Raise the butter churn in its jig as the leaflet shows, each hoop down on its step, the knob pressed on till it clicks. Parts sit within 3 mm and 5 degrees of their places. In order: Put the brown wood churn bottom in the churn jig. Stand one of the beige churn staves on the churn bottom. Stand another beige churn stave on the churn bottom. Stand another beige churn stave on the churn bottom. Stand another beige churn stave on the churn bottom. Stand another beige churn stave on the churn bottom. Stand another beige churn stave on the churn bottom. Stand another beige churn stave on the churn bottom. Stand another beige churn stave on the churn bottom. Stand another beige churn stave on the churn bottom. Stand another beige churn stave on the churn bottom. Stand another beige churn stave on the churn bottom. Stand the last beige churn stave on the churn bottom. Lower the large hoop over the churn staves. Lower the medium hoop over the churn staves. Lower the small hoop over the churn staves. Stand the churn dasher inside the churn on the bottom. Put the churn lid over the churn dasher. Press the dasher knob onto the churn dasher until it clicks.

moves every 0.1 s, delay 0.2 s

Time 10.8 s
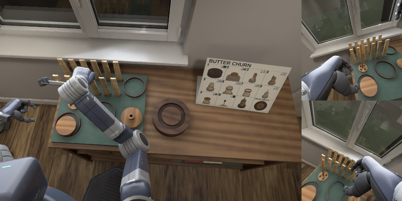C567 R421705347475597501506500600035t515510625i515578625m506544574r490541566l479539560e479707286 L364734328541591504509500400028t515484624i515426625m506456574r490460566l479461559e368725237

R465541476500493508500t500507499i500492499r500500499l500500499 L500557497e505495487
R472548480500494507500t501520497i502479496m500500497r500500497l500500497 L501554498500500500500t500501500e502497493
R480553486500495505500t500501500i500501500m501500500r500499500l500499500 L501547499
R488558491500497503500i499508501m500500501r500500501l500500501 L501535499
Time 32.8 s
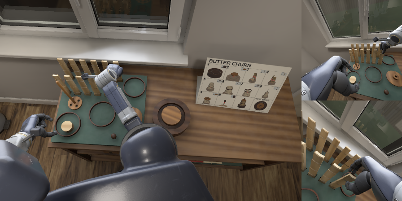C567 R446753383500600500507500600030t515525624i524569625m506570625r490541566l479539559e489713291 L397712308537591519546500411029t515484624i515423626m506457574r490460566l479461559e401716216

Ri500496500m500496500
Rt500504500i500496500m500495500
Rt500504500i500495500m500495500
Rt500504500i500495500m500495500
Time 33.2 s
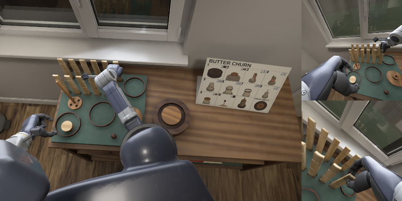C567 R446753383500600500507500600017t515531624i524564625m506563625r490541566l479539559e489713291 L397712308537591519546500411029t515484624i515423626m506457574r490460566l479461559e401716216

Rt500504500i500495500m500495500
Rt500504500i500495500m500495500
Rt499500500i500495500m501500500
Rt500509497i499497499m500497498r500500499
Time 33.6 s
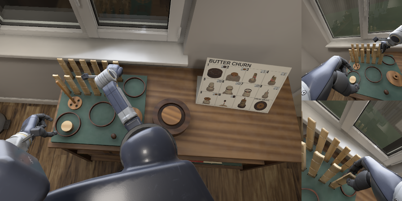C567 R446753383500600500507500600008t515535625i524558625m506558625r490541566l479539559e489713291 L397712308537591519546500411029t515484624i515423626m506457574r490460566l479461559e401716216

R500500499t501518493i498494497m500494496r500500497l500500497
Rt503525490i497492496m499489495l501500497
Rt503523491i498490496r500500497
Ri498489496m499489495r500500497l501501498
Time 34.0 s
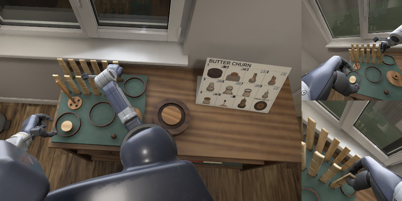C567 R446753383500600500507500600006t515536624i524556626m507557625r490541565l479539559e489713291 L397712308537591519546500411029t515484624i515423626m506457574r490460566l479461559e401716216

Rl500500498
Rr499500497l500500498
Rr499500497l500500498
hold
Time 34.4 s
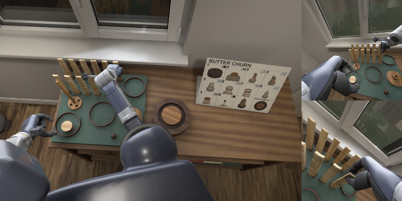C567 R446753383500600500507500600005t515537624i524556625m507557625r491540562l479540555e489713291 L397712308537591519546500411029t515484624i515423626m506457574r490460566l479461559e401716216

Rr500501497l500501498
R500495499
R501488499
R501479498r500501498l500501499
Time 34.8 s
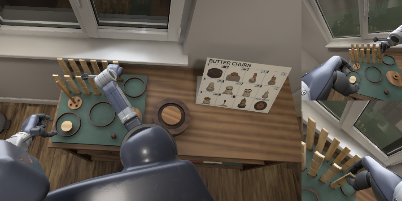C567 R446753383500600500507500600005t515537624i524556625m507557625r490540559l479540553e489713291 L397712308537591519546500411029t515484624i515423626m506457574r490460566l479461559e401716216

R501472498
R503464497500499500500
R508457495500497500500r500502499l500501499
R521462489500490500500
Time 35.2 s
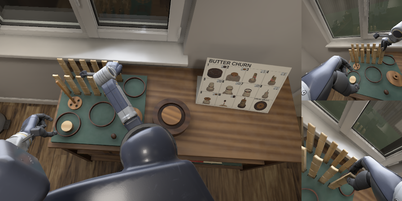C567 R447743382500600500507500600005t515537624i524556625m507557625r490542556l478541552e489712293 L397712308537591519546500411029t515484624i515423626m506457574r490460566l479461559e401716216

R539477483500480500500
R552490478500474500500
R557496476500471500500
R557499475500470500500
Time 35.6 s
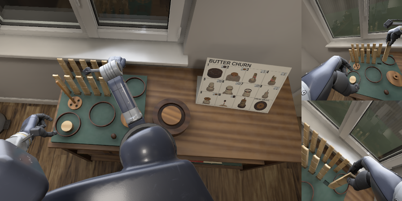C567 R456731378500600500491500600005t515537624i523556625m507557625r490543556l478542551e492713289 L397712308538591519546500411029t515484624i515423626m506457574r490460566l479461559e401716216

R556500476500470499500
R556501477500470499500
R557501477499470500500
R557501477499470500500
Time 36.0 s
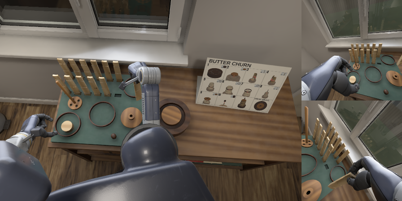C567 R483730367500600501445499583005t515537624i523556625m507557625r490543556l478542551e497716280 L397712308537591519546500411029t515484624i515423626m506457574r490460566l479461559e401716216

R558501476499470500500
R551501478499473500500e523493519
R537500484499480500500e521493514
R527500487499485499500e517494510
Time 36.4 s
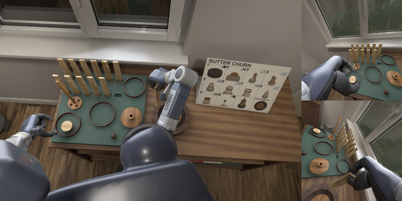C567 R505730358500600501417499556005t515537624i523556625m507557625r490543556l478542551e502714285 L397712308538591519546500411029t515484624i515423626m506457574r490460566l479461559e401716216

R523500489499487499500e525494503
R524500489499487499500e538492494
R530500487499485499500e548487489
R535500485500482500500e553480487
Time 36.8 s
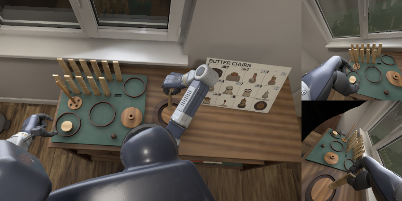C567 R519731353500600501406499533005t515537624i523556625m507557625r490543556l478542551e511712288 L397712308537591519546500411029t515484624i515423626m506457574r490460566l479461559e401716216

R536500484500482500500t504521491m498488494e550477488
R530504486499485500500e535481492
R520507490499489500500e520487496
R509504495m500490495e509494498
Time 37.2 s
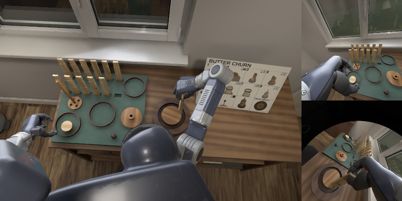C567 R535731346500600500400500505005t515537624i523557625m506557625r490543556l478542551e536702282 L397712308537591519546500411029t515484624i515423626m506457574r490460566l479461559e401716216

R502500497500499500500
hold
hold
hold
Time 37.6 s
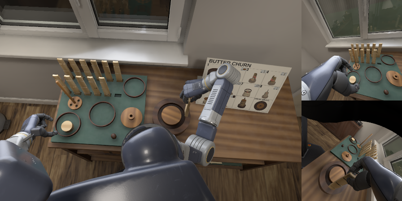C567 R539733344500600499400500498004t516537624i523557625m506556625r490543556l478542551e538701282 L397712308537591519546500411029t515484624i515423626m506457574r490460566l479461559e401717216

hold
hold
R499499499
hold
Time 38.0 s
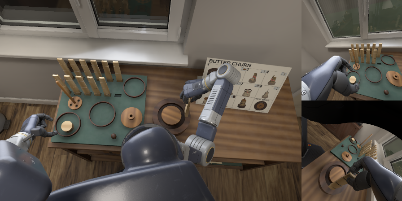C567 R539733344500600500400500498004t516537624i523557625m506556625r490543556l478542551e538701282 L397712308537591519546500411029t515484624i515423626m506457574r490460566l479461559e401716216

Rt502521492
hold
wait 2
R499499498
hold
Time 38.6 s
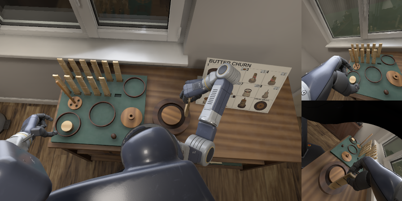C567 R539733344500600499400500498005t516537624i523557625m506556625r490543556l478542551e538701282 L397712308537591519546500411029t515484624i515423626m506457574r490460566l479461559e401717216

hold
R499499499
hold
R499501498500499501500
R499505498500498502500
R498508498500498502500
R496507498
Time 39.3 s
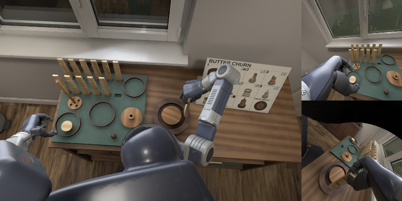C567 R538734344499600499400499497005t516537624i523557625m506556625r490543556l478542551e538701282 L397712308537591519546500411029t515484624i515423626m506457574r490460566l479461559e401716216

R496506498500499501500
R496506498
R497506498
R499506498
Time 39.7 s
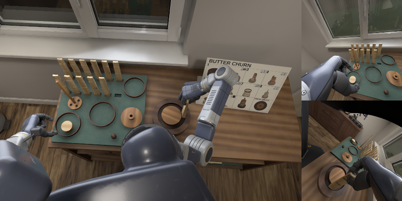C567 R537738344497600499400497496005t516537624i523557625m506556625r490543556l478542551e537702282 L397712308537591519546500411029t515484624i515423626m506457574r490460566l479461559e401716216

R501506498
R502505498
R501504498t501521492
R500504499
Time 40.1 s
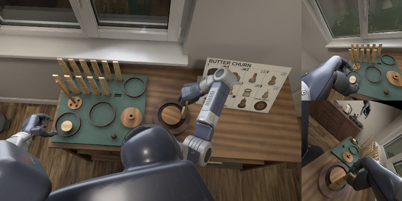C567 R537740344497600499400497495005t516537624i523557625m506556625r490543556l478542551e536702282 L397712308537591519546500411029t515484624i515423626m506457574r490460566l479461559e401717216

R499503499
hold
R500500498
hold
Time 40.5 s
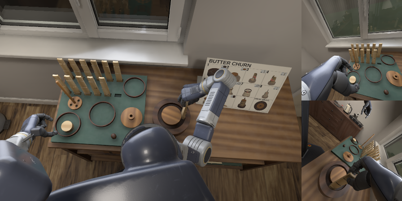C567 R537742344497600499400497495005t515537624i523556625m506556625r490543556l478542551e536702282 L397712308537591519546500411029t515484624i515423626m506457574r490460566l479461559e401716216

hold
Rt501511497i499495498m500495498
R500499499t501500500i500499500m500499500
Rt500499500i500502500m500502500
R499498499t500498500i500503500m500503500
R499489498t500497500i500504500m500504500
R498479498t500492500i500508500m500508500r500499502l500499501
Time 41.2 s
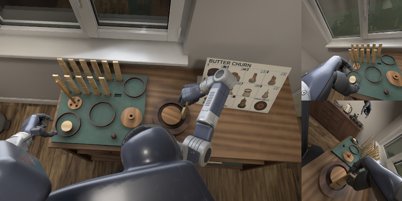C567 R537742344497600499400497495007t515534625i523557626m506557625r490543556l478542551e536702282 L397712308537591519546500411029t515484624i515423626m506457574r490460566l479461559e401717216

R493472501500503500500t500490500i500510500m500510500r500496504l501497503e504496501
R484472505500507500500m500509500r500499505l501498506e502498500
R467482511500515499500r500499503l501499504e489508497
R451494517500522500500r500500506l500500503
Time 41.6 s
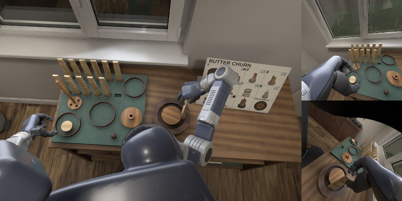C567 R536734344497600499400497497022t515528625i523565626m506565625r490542557l478541552e537701282 L397712308537591519546500411029t515484624i515423626m506457574r490460566l479461559e401716216

R443499520500526500500l500500502
R441500520500527500500r500499505
R441501519501527500500l500500502
R442501519501526499500
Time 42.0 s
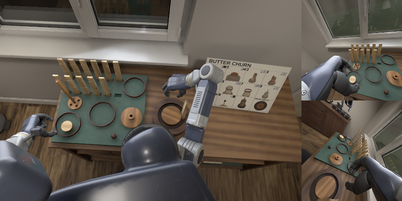C567 R518730352498600499404498526031t515524625i523569625m506570625r490540564l478540557e528707280 L397712308537591519546500411029t515484624i515423626m506457574r490460566l479461559e401716216

R442502519500526499500
R441503519500527500500l501500501
R442504519501527500500
R443504519501526499500
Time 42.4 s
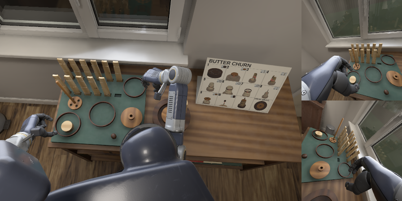C567 R492731361499600500421499562031t515523625i523569625m506570625r490540566l478540558e515713278 L397712308537591519546500411029t515484624i515423626m506457574r490460566l479461559e401716216

R442504520501526499500l500499501e497497521
R442504521501526499500
R443505521500526499500
R444506520500526500500
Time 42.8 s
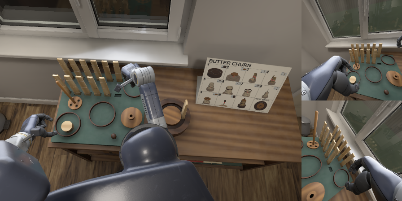C567 R467733369499600500452500587031t515523625i523569625m506570625r490540566l479539559e510713283 L397712308537591519546500411029t515484624i515423626m506457574r490460566l479461559e401716216

R446505520501526500500
R450504519501524499500
R463507513501517499500
R479511506501510500500
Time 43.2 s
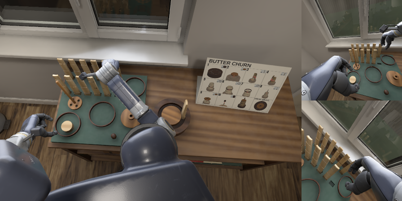C567 R440735380500600499493501600031t515523625i523569625m506570625r490540566l479539560e498705308 L397712308537591519546500411029t515484624i515423626m506457574r490460566l479461559e401716216

R493508501
R499502500
hold
hold
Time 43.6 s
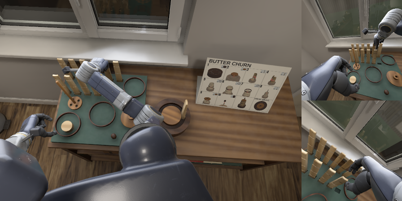C567 R431739383501600500506500600031t515523625i523569625m506570625r490540566l479539560e493703311 L397712308537591519546500411029t515484624i515423626m506457574r490460566l479461559e401716216

hold
hold
hold
hold
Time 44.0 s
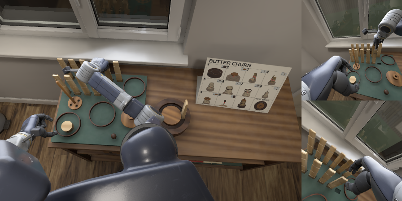C567 R431739383500600500506500600031t515523625i523569625m506570625r490540566l479539560e493703311 L397712308537591519546500411029t515484624i515423626m506457574r490460566l479461559e401716216

hold
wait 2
R501500499
R501500499500501500500
hold
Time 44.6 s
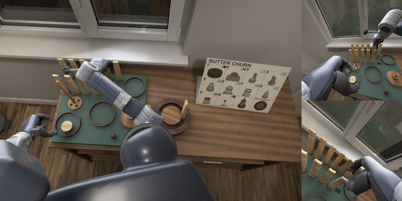C567 R431739383500600500505500600031t515523625i523569625m506570625r490540566l479539560e493703311 L397712308537591519546500411029t515484624i515423626m506457574r490460566l479461559e401716216

hold
R501508499
R500517499
R500523499e501502497
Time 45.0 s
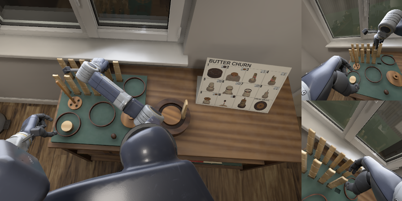C567 R432740383500600500506500600031t515523625i523569625m506570625r490540566l479539560e493703311 L397712308537591519546500411029t515484624i515423626m506457574r490460566l479461559e401716216

R500523499e501501497
R500521499e500502497
R499517498e499502498
R500509498
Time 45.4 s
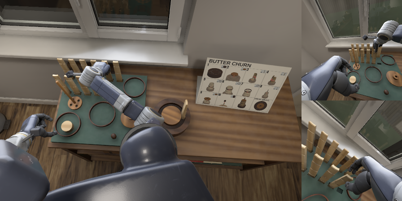C567 R431750383500600500506500600031t515523625i523569625m506570625r490540566l479539560e494704309 L397712308537591519546500411029t515484624i515423626m506457574r490460566l479461559e401716216

R500502499
hold
hold
Rt500505500i500495500m500496500
